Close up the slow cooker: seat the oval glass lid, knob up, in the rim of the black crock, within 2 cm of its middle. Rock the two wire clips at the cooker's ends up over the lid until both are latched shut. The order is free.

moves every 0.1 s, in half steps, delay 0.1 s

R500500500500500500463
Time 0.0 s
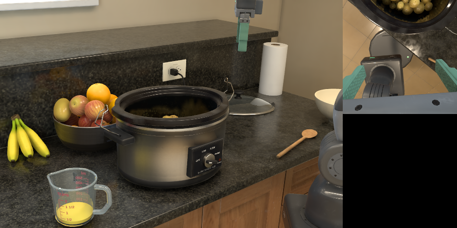C521 R548565549500600500510500600110e628518503

R502502512500502500500
R505504531501508502500
R512506560504514503500
R517508586505520504500
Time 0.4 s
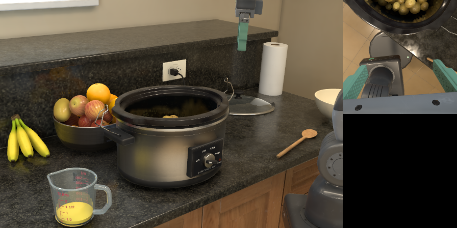C521 R550566556499600501515499599081e626518503

R520512605505524504500
R521514611506526503500
R521516611506526503500
R520518609506526503500
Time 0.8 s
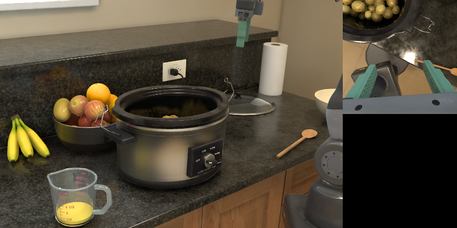C521 R553568576496600504531498595073e619517505

R520524609507526505500
R520530608507528505500
R520534605509528504500
R520538605509530504500
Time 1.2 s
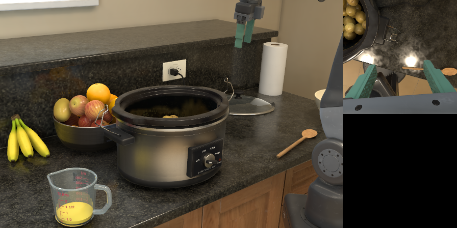C521 R558574599494599508549496587073e609517513

R521544602507530505500
R520548600507530505500
R518552597507530505500
R519554594507530505500
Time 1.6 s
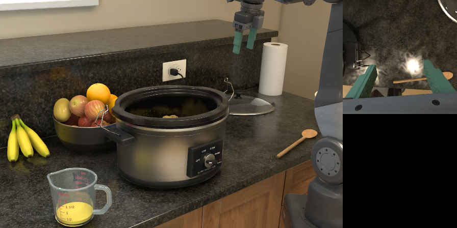C521 R562583621493599514567494574073e602519525

R519556594507530505500
R519558594509530504500
R519558594509530504500
R519558594507530505500
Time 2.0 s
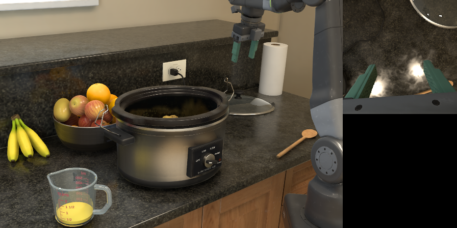C521 R566596641493598520582494557073e597523540

R519558594507530505500
R519558594507530505500
R518556592507530505500
R519556594507532505500
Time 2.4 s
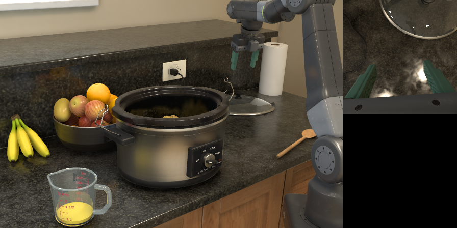C521 R570608662494597526592495538073e593530556

R519556594507532505500
R519558594507530505500
R519556590507528505500
R517550582507526505500
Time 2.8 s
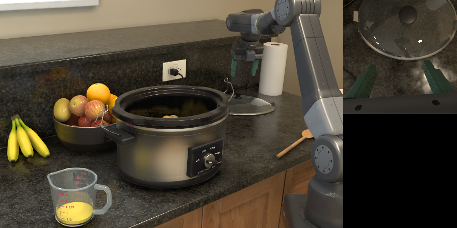C521 R574621682497595530599498516073e590541573

R512538564506522503500
R508526544505514502500
R502512521504508503500
R501502506
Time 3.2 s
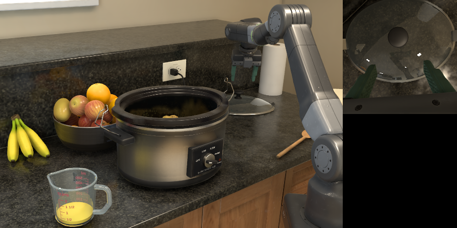C521 R577629695499594534600500502073e589553585

hold
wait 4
R500498496
hold
hold
